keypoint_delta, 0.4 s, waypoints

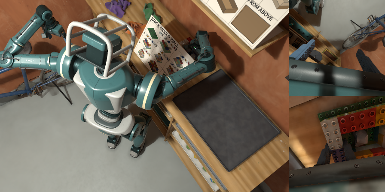R 342 1268 895, -1 100 0, -52 -1 85, 31. L -503 1043 852, 0 100 0, -92 0 38, 110. Base. Camera 1320, 0 91 42, 100 0 0

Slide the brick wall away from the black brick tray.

R500500500495500508504500493 L500500500 B504507500
